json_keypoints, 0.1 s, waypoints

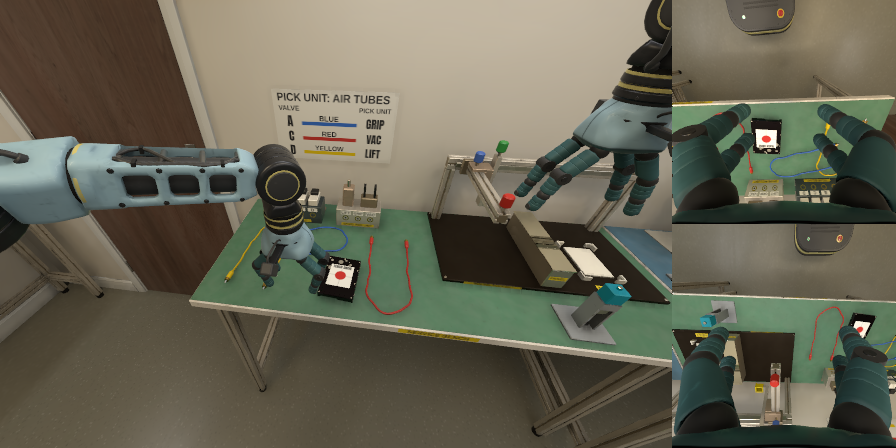R 491 -315 409, 0 0 -100, 0 100 0, 112, tips 19 -66 131, 19 66 131, -19 66 131, -19 -66 131. L 450 118 227, 0 0 -100, 9 100 0, 67, tips 19 42 127, 19 -42 128, -19 -42 128, -19 42 128. Base. Camera 137 8 618, 78 7 -63, 9 -100 0
{"right": {"points": [490.9, -315.2, 529.0, 490.9, -381.1, 409.0, 490.8, -249.4, 408.9], "thumb": [18.6, -65.9, 131.1], "index": [18.6, 65.7, 131.2], "middle": [-18.6, 65.7, 131.2], "ring": [-18.6, -65.7, 131.2]}, "left": {"points": [449.7, 118.4, 346.9, 454.2, 161.7, 226.9, 446.4, 75.0, 226.9], "thumb": [18.6, 41.6, 127.1], "index": [18.6, -41.7, 127.5], "middle": [-18.6, -41.7, 127.5], "ring": [-18.6, 42.0, 127.6]}, "base": [0.0, 0.0, 0.000]}

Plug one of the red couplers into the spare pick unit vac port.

{"right": {"points": [492.1, -315.0, 528.5, 491.8, -380.9, 408.6, 491.8, -249.2, 408.5], "thumb": [18.6, -65.8, 131.2]}, "left": {"points": [450.7, 117.9, 346.5, 455.3, 161.6, 226.5, 447.5, 74.3, 226.4], "thumb": [18.6, 42.0, 126.8], "index": [18.6, -42.5, 127.2], "middle": [-18.6, -42.5, 127.2], "ring": [-18.6, 41.6, 127.2]}, "base": [15.1, -5.9, 0.000]}
